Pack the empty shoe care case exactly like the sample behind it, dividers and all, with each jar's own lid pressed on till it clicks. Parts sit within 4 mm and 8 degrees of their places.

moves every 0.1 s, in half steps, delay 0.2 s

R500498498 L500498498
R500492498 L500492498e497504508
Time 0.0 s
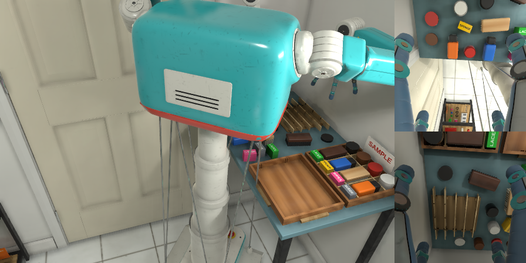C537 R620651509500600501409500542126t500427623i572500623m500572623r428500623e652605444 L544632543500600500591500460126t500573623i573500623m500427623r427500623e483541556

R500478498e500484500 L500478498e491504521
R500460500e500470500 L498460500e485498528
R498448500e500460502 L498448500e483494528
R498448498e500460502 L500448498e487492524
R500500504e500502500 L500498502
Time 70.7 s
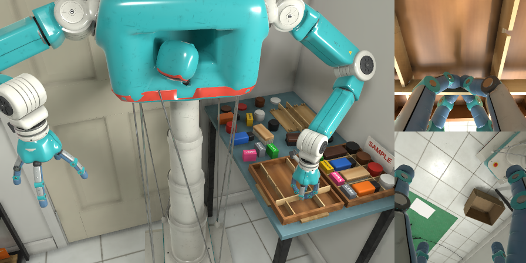C537 R413635377500600500599500512126t500427623i572500623m500572623r428500623e352590416 L582709430505600494547503588003t500507623i507500622m500491622r491500623e619619483

Lt499483489i479503485m498519488r522503486
L500498504i479503485m498519487r522503485
L498500504i479503485m498519487r522503485
Li479503485m498519487r522503485
L498500502508500503500i479503485m498519487r522503485
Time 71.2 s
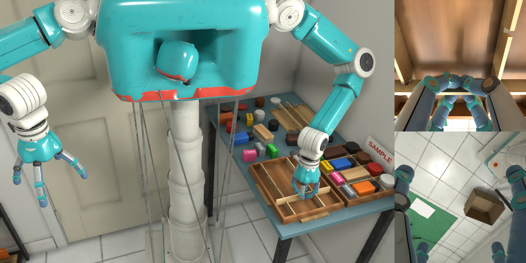C537 R413635377500600500599500512126t500427623i572500623m500572623r428500623e352590416 L583709430502599488547509588003t500507623i507500622m500491622r491500623e620618486

L500500500515500506500i479503485m498519487r522503485
L500500500511500505500i479503485m498519487r522503485
L500498500504500502500i479503485m498519487r522503485
Lt499483488i479503485m498519487r522503485
L500496502t499483488i479503485m498519487r522503485
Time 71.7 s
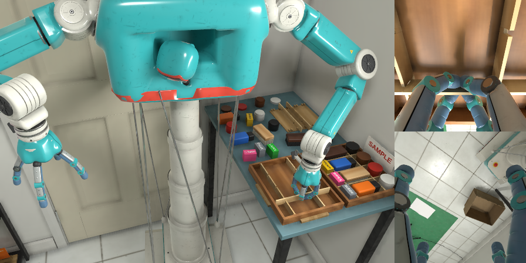C537 R413635377500600500599500512126t500427623i572500623m500572623r428500623e352590416 L582710430499600495547504588003t500507623i507500622m500491622r491500623e620618482

Lt499483488i479503485m498519487r522503485
L500502500502500500500i479503485m498519487r522504485
L500506500504500500500i479503485m498519487r522504485
L500508500504500498500i479503485m498519487r522504485
L500506500i479504485m497519487r522504485
Li479504485m497519487r522504485
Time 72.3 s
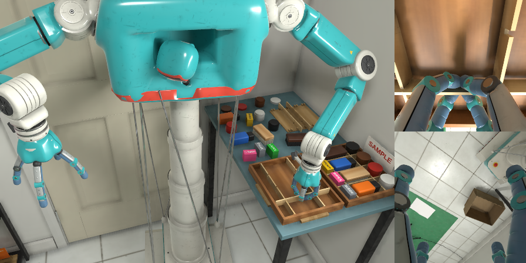C537 R413635377500600500599500512126t500427623i572500623m500572623r428500623e352590416 L582711430500600497547503588003t500507622i507500622m500491622r491500623e619619481

Lt499483489i479504486m497519488r522504486
Lt499483489i479504486m497519488r522504486
Lt499483489i479504485m497519488r522504485
Lt499487492i484502490m498515492r517502490
Lt500495497i494501497m499505497r506501497
Lt500501500i501500500m500499500r499500500
L500498500t500502500i502500500m500498500r498500500
Lt500503500i503500500m500497500r497500500
L500496500t500504500i504500500m500496500r496500500
L500492500t500513500i513500500m500488500r488500500
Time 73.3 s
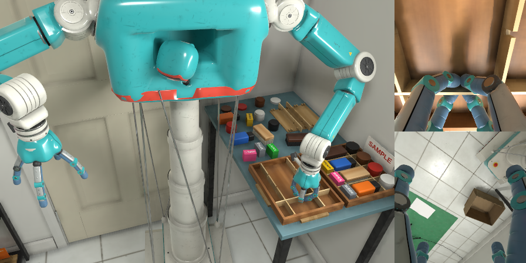C537 R413635377500600500599500512126t500427623i572500623m500572623r428500623e352590416 L582712430500600498547502588007t500509623i510500623m500489623r489500623e619619481

L500480500t500513499i513500500m500487500r488500499
L500468502t500509500i509500501m500492501r492500500
L500466502t500502500m500498500r497500500
L501468506500502500500m500501501
L503464524502510500500
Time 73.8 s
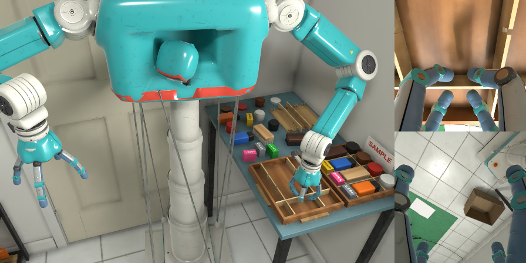C537 R413635377500600500599500512126t500427623i572500623m500572623r428500623e352590416 L582708430500600498547502588031t500522622i521500623m500477622r478500623e620617481

L506460550502518498500
L510472585502530498500
L514486613500542498500
L515494627502550498500
L516496633502552498500
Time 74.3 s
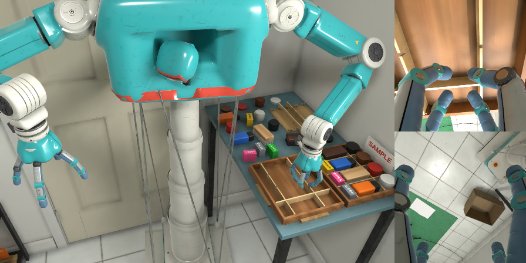C537 R413635377500600500599500512126t500427623i572500623m500572623r428500623e353590416 L584700443502600499561500579030t500521623i522500624m500478623r478500623e626605490

L516496635502552500500
L518496635504552500500
L518496635504550498500
L516496635504550498500
L516496635504552498500
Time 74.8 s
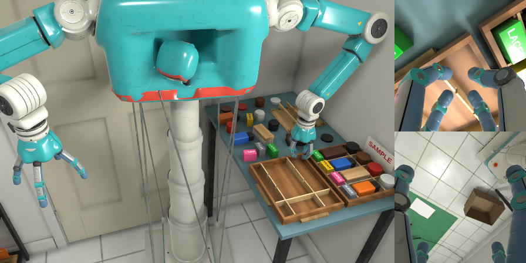C537 R413635377500600500599500512126t500427623i572500623m500572623r428500623e353590416 L590700479503600499591498541030t500521623i522500624m500478623r478500623e629589503

L518496635504552498500
L518496635504550500500
L516496635504550500500
L516496635504552498500e481492543
L516498631504550498500
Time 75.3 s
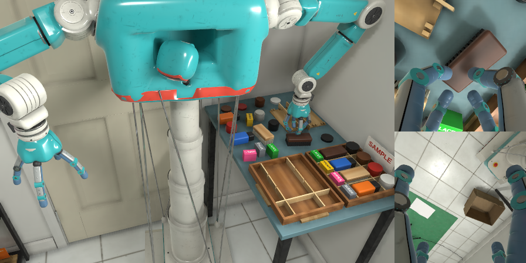C537 R413634377500600500599500512126t500427623i572500623m500572623r428500623e353590416 L595700516505600501600495495030t500521623i522500624m500478623r478500623e625581515

L516500617504546500500
L514502597504538500500
L508502564502524500500
L504502532502512500500
L503500510
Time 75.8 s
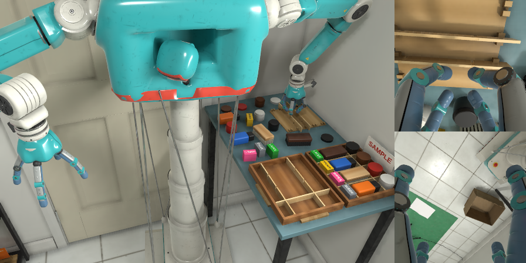C537 R413634377500600500599500512126t500427623i572500623m500572623r428500623e353590416 L599701546506600502589495456030t500521623i522500624m500478623r478500623e620582525

hold
L500498500
hold
hold
hold
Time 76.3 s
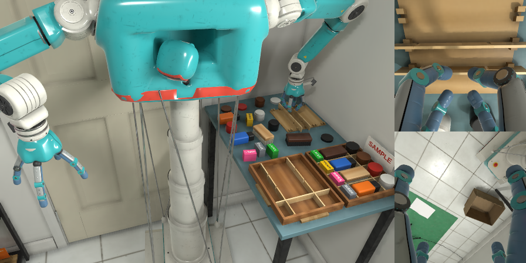C537 R413634377500600500599500512126t500427623i572500623m500572623r428500623e353590416 L600701549507600503588495453030t500521623i522500624m500478623r478500623e619582525

hold
hold
L500498498
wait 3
L500516500
L500534502498498498500
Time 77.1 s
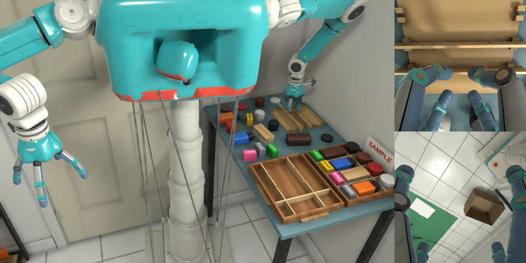C537 R413634377500600500599500512126t500427623i572500623m500572623r428500623e352590416 L600701549507600503588495453030t500521623i522500624m500478623r478500623e619582525

L498542502
L500540502
L500530500
L500516502
L500506502
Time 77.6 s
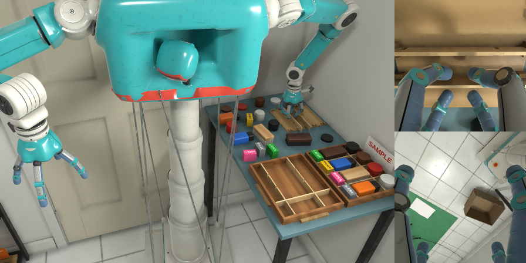C537 R413634377500600500599500512126t500427623i572500623m500572623r428500623e352590416 L600712549507600501589494454030t500521623i522500624m500478623r478500623e616591528

L500500500
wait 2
Lt500496500i494500499m500506499r504500500
hold
Lt500496500i494500500m500505500r504500500
Lt500495500i495500500m500505500r505500500
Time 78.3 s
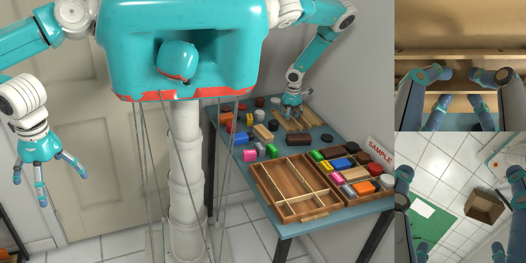C537 R413634377500600500599500512126t500427623i572500623m500572623r428500623e352590416 L600713549507600502588494454026t500520623i520500623m500480623r479500623e615592528

Li495500500m500504500
Lt500496500i495500500m500505500r505500500
Lt500495500i495500500m500505500r505500500
Li495500500m500505500r505500500
Lt500495500i494500500m500505500r505500500
